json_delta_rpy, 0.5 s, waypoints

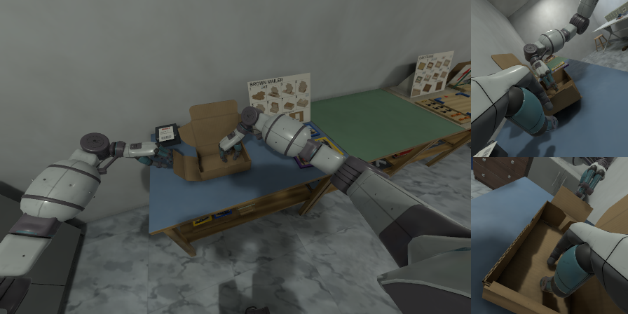R 723 -113 23, 0 0 -100, -6 100 0, 15, tips 21 33 153, 23 82 155, 9 54 93. L 702 184 91, 3 -46 -89, -5 88 -46, 5, tips 22 -40 153, 24 -76 155, 9 -54 93. Base. Head -13 48. Camera 187 -17 646, 65 -15 -75, -23 -97 0

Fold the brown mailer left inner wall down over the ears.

{"right": {"position": {"x": -0.3, "y": -0.8, "z": -12.2}, "rotation": {"roll": -0.8, "pitch": 0.1, "yaw": 0.0}, "grip": 0.16, "thumb": {"thumb_x": 1.0, "thumb_y": -0.7, "thumb_z": 1.0}, "index": {"index_x": -1.1, "index_y": 7.5, "index_z": 1.2}, "middle": {"middle_x": 0.0, "middle_y": 0.0, "middle_z": 0.1}}, "left": {"position": {"x": 4.5, "y": -45.9, "z": 19.9}, "rotation": {"roll": -5.1, "pitch": -0.2, "yaw": 0.0}, "thumb": {"thumb_x": 0.1, "thumb_y": 0.2, "thumb_z": 0.0}, "index": {"index_x": 0.4, "index_y": 0.0, "index_z": 0.7}, "middle": {"middle_x": 0.3, "middle_y": 0.2, "middle_z": 0.1}}, "head": {"pan": 0.1, "tilt": -0.1}}
